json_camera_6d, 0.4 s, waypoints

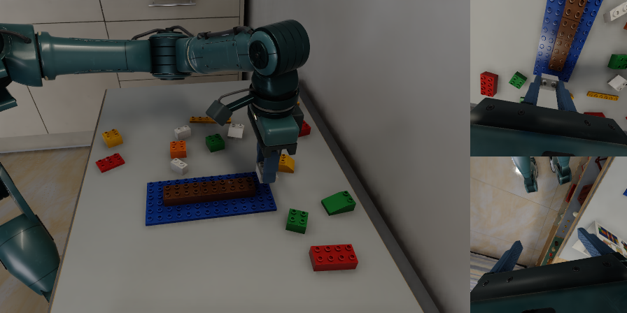R -394 61 190, -2 75 66, 73 -44 52, 110. L 52 19 562, -2 75 66, -19 -65 73, 30. Base. Camera 463, 2 -75 -66
{"right": {"position": [-0.394, 0.061, 0.190], "rotation": [-0.680, -0.492, 0.544, 0.733, -0.440, 0.518], "gripper": 0.110}, "left": {"position": [0.052, 0.019, 0.562], "rotation": [-0.982, 0.114, -0.153, -0.190, -0.652, 0.734], "gripper": 0.030}, "base": [0.000, 0.000, 0.000]}

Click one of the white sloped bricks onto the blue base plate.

{"right": {"position": [-0.393, 0.061, 0.190], "rotation": [-0.679, -0.493, 0.544, 0.734, -0.440, 0.518], "gripper": 0.110}, "left": {"position": [0.054, 0.053, 0.561], "rotation": [-0.987, 0.096, -0.131, -0.162, -0.656, 0.738], "gripper": 0.021}, "base": [0.000, 0.000, 0.000]}
